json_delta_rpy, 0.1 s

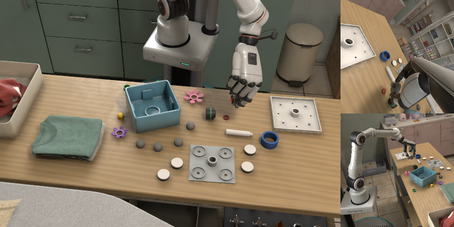R 541 397 103, 11 -30 -95, 86 50 -6, 21, tips 21 38 176, 21 97 178, 9 64 89, -15 61 80, -31 59 72. Camera 1607 500 1087, -66 -22 -72, -32 95 1

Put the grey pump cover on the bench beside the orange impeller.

{"arm": {"position": {"x": -2.4, "y": 7.3, "z": -9.1}, "rotation": {"roll": 2.3, "pitch": 1.1, "yaw": 3.0}, "grip": 0.04}}
